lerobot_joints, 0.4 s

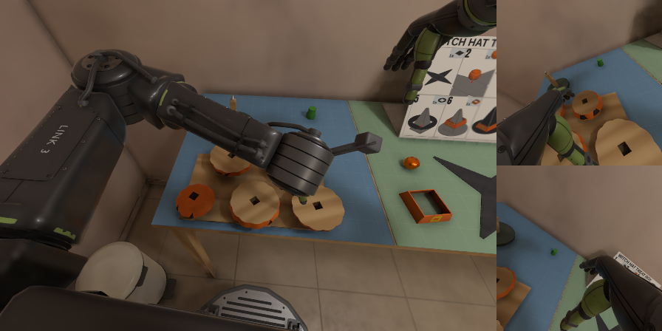R joints 87 43 -48 103 -116 107 -134, 511 -219 295, 0 0 -100, 100 0 0, 96, tips 15 -12 123, 21 106 124, 4 106 125, -13 107 122, -28 104 102. L joints 95 10 -93 122 55 -103 132, 390 -47 126, 11 -20 -97, -95 -32 -4, 96, tips 15 24 116, 21 -121 113, 4 -124 113, -12 -123 110, -29 -119 90. Torso joints 327. Base. Camera 97 10 509, 61 9 -79, 15 -99 0
{"right_j1.pos": 86.8, "right_j2.pos": 42.8, "right_j3.pos": -48.1, "right_j4.pos": 103.4, "right_j5.pos": -115.9, "right_j6.pos": 106.9, "right_j7.pos": -134.0, "right_grip.pos": 100, "right_thumb_x.pos": 14.9, "right_thumb_y.pos": -11.9, "right_thumb_z.pos": 123.1, "right_index_x.pos": 21.1, "right_index_y.pos": 105.6, "right_index_z.pos": 124.2, "right_middle_x.pos": 3.9, "right_middle_y.pos": 106.2, "right_middle_z.pos": 125.3, "right_ring_x.pos": -12.6, "right_ring_y.pos": 106.7, "right_ring_z.pos": 121.6, "right_little_x.pos": -28.2, "right_little_y.pos": 104.3, "right_little_z.pos": 102.2, "left_j1.pos": 94.5, "left_j2.pos": 9.5, "left_j3.pos": -92.8, "left_j4.pos": 122.1, "left_j5.pos": 54.7, "left_j6.pos": -102.9, "left_j7.pos": 132.2, "left_grip.pos": 100, "left_thumb_x.pos": 15.2, "left_thumb_y.pos": 23.5, "left_thumb_z.pos": 116.3, "left_index_x.pos": 20.8, "left_index_y.pos": -121.2, "left_index_z.pos": 112.7, "left_middle_x.pos": 3.9, "left_middle_y.pos": -123.5, "left_middle_z.pos": 112.7, "left_ring_x.pos": -12.4, "left_ring_y.pos": -123.3, "left_ring_z.pos": 110.4, "left_little_x.pos": -28.8, "left_little_y.pos": -118.7, "left_little_z.pos": 90.5, "t1.pos": 327.3, "forward.pos": 0.0, "left.pos": 0.0, "turn_left.pos": 0.0}

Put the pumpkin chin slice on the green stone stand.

{"right_j1.pos": 86.8, "right_j2.pos": 42.6, "right_j3.pos": -48.1, "right_j4.pos": 103.4, "right_j5.pos": -116.0, "right_j6.pos": 106.9, "right_j7.pos": -133.9, "right_grip.pos": 100, "right_thumb_x.pos": 14.9, "right_thumb_y.pos": -11.9, "right_thumb_z.pos": 123.1, "right_index_x.pos": 21.1, "right_index_y.pos": 105.6, "right_index_z.pos": 124.2, "right_middle_x.pos": 3.9, "right_middle_y.pos": 106.2, "right_middle_z.pos": 125.3, "right_ring_x.pos": -12.6, "right_ring_y.pos": 106.7, "right_ring_z.pos": 121.6, "right_little_x.pos": -28.2, "right_little_y.pos": 104.3, "right_little_z.pos": 102.2, "left_j1.pos": 90.3, "left_j2.pos": -4.8, "left_j3.pos": -95.6, "left_j4.pos": 115.0, "left_j5.pos": 51.5, "left_j6.pos": -106.9, "left_j7.pos": 143.7, "left_grip.pos": 100, "left_thumb_x.pos": 15.1, "left_thumb_y.pos": 23.3, "left_thumb_z.pos": 115.8, "left_index_x.pos": 20.8, "left_index_y.pos": -121.6, "left_index_z.pos": 113.1, "left_middle_x.pos": 3.9, "left_middle_y.pos": -123.1, "left_middle_z.pos": 113.8, "left_ring_x.pos": -12.5, "left_ring_y.pos": -122.3, "left_ring_z.pos": 111.2, "left_little_x.pos": -28.9, "left_little_y.pos": -119.8, "left_little_z.pos": 90.0, "t1.pos": 328.0, "forward.pos": 0.0, "left.pos": 0.0, "turn_left.pos": 0.0}
